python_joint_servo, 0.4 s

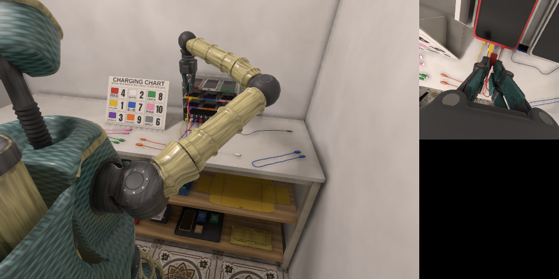R joints 114 41 85 92 108 100 -126, 772 -190 987, 2 -1 -100, -3 -100 1, 11. Torso joints 405. Base. Camera -329 -453 1392, 84 11 -54, 15 -99 3
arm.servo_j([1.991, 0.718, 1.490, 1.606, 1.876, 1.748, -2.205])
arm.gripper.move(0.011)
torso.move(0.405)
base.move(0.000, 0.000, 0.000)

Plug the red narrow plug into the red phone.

arm.servo_j([1.989, 0.706, 1.489, 1.591, 1.875, 1.747, -2.209])
arm.gripper.move(0.002)
